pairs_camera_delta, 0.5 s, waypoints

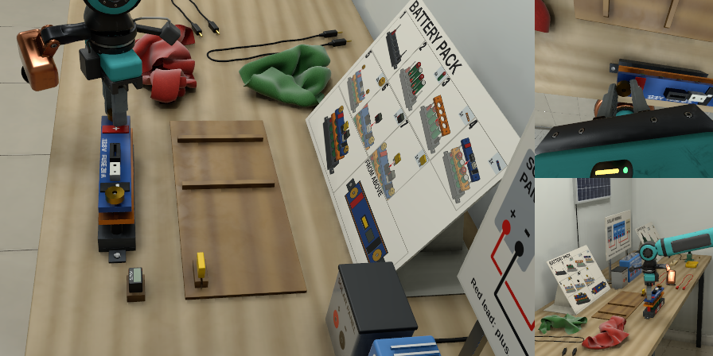R -235 -102 1020, -11 75 66, 51 61 -61, 23. Camera 719, 11 -75 -65

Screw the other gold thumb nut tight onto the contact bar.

position x=+0 y=+0 z=+0 rotation rx=+1.9 ry=-13.2 rz=-11.3 grip=+13
